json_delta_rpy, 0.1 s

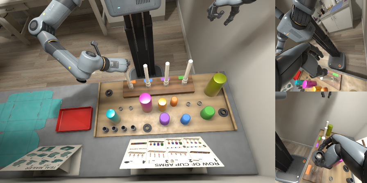R 374 -101 316, -42 3 -91, 16 99 -4, 18, tips 17 20 124, 25 64 124, 6 45 64, -14 42 56. L 324 360 472, 2 0 -100, 77 64 1, 42, tips 17 -17 124, 26 -76 125, 6 -76 125, -13 -41 67. Base. Camera 848 23 948, -44 -9 -89, 8 99 -14

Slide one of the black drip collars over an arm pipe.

{"right": {"position": {"x": 0.0, "y": -0.7, "z": -2.3}, "grip": 0.03}}
